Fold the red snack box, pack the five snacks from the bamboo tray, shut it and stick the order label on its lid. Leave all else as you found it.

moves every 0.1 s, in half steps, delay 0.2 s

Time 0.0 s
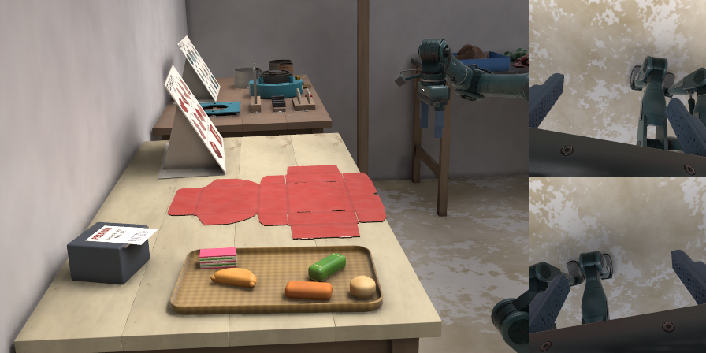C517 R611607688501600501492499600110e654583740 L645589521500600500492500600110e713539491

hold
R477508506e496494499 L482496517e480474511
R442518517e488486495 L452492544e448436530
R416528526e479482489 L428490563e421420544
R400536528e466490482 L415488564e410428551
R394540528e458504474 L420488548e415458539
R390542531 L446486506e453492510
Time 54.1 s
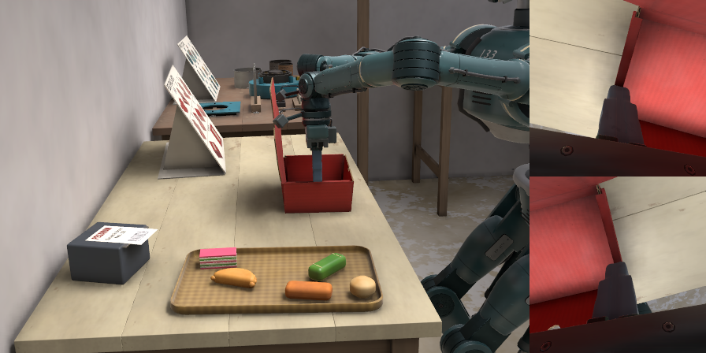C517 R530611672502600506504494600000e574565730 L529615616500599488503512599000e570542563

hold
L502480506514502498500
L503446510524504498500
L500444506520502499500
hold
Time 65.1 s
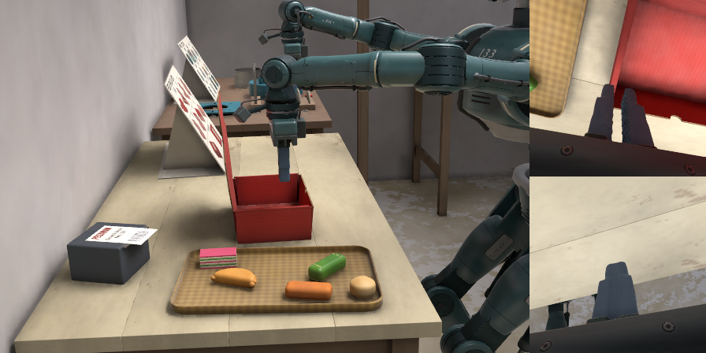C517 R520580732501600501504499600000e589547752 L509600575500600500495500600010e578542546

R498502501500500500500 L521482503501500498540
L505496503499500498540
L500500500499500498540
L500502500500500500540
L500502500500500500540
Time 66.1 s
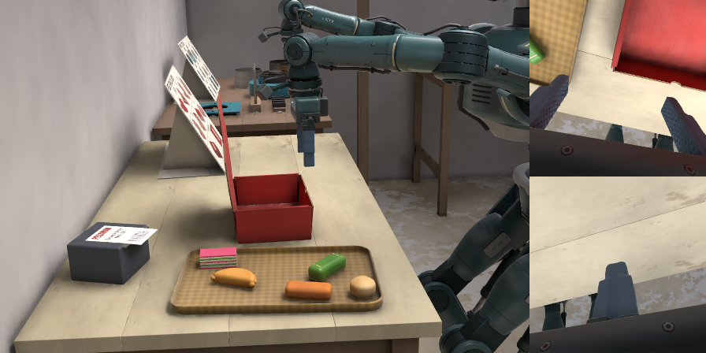C517 R520579736501600500504500600000e590546753 L520590576500600500494500600100e584536539

B521523507
B525528508
B528532509
B530534509
B531535510
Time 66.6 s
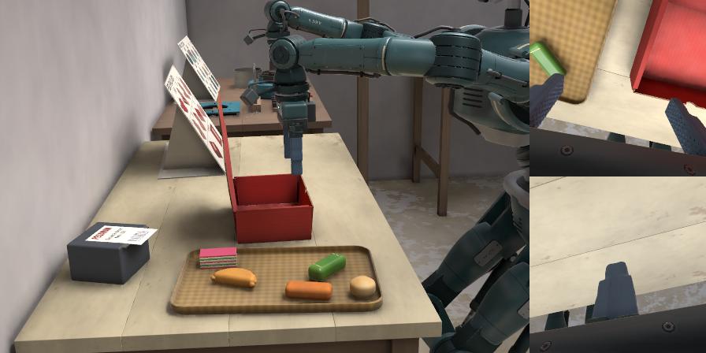C517 R508579722501600500502500600000e579546742 L512590562500600500492500600110e578536528

B530534510
B528532509
B526529508
B522525507
B517519505
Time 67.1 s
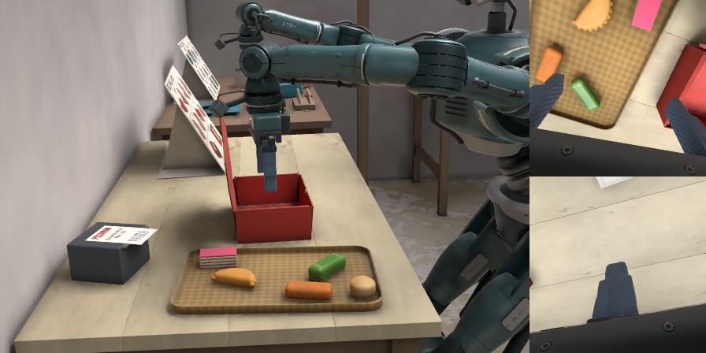C517 R491579701501600500498500600000e560546721 L500590541500600500489500599110e566536507

B510512503
B504505501
hold
hold
hold
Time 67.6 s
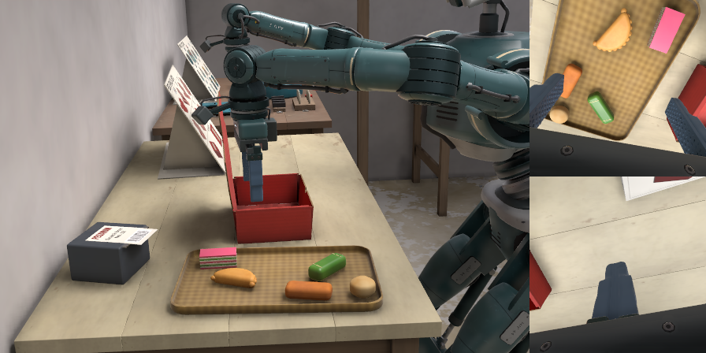C517 R482579690501600500497500600000e551546711 L494590530500600500487500599110e561536497

hold
L514464498506470492500
L531428498510440483500
L538412496513426478500
L540414496513426478500
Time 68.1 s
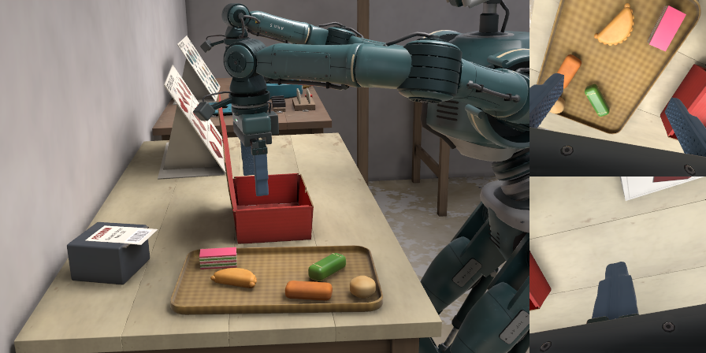C517 R482579690501600500497500600000e551546711 L495585530504600503473498596110e561535497

L538416494513426478500
L536422495511430480500e523472492
L524452496509456487500
L508482498503484495500
L500500500
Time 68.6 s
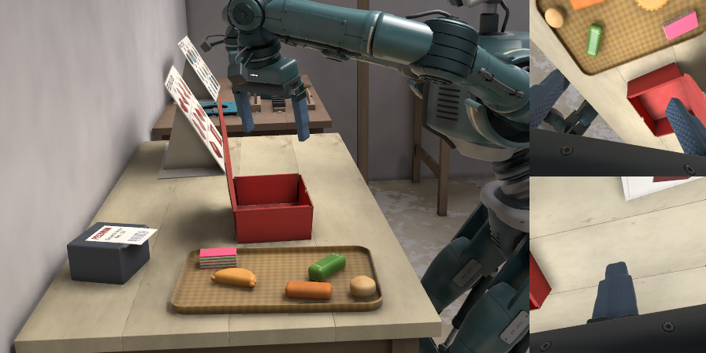C517 R483579690501600500497500600000e551546711 L505563529514597521420499560110e566528496

hold
L506508498500504500460
L531540486497522505460
L559576472494542510460
L573592464495552514462
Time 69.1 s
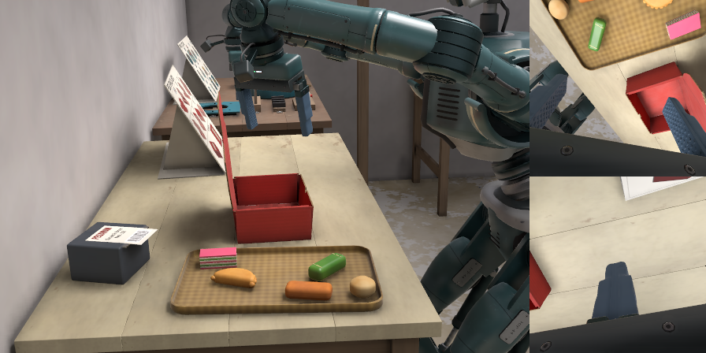C517 R483579690501600500497500600000e551546711 L506564529515597521420499560099e567527495

L573592464495556514500e569542438
L575592464493556514500
L577590463493554512500
L579594463493554512500
L577592463495554512500
